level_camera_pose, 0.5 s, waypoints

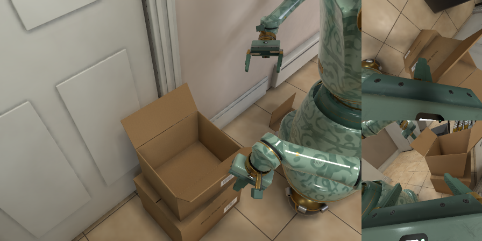R 272 776 927, -25 36 -90, -93 17 32, 110. L 118 824 441, -31 95 5, -87 -31 38, 0. Camera 1359, -5 75 66, 100 7 0
R568694482475536410407517532110 L530706360469595505413469538000

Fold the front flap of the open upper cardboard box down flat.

R568695482475535410407517532110 L530706360468595505413469538000
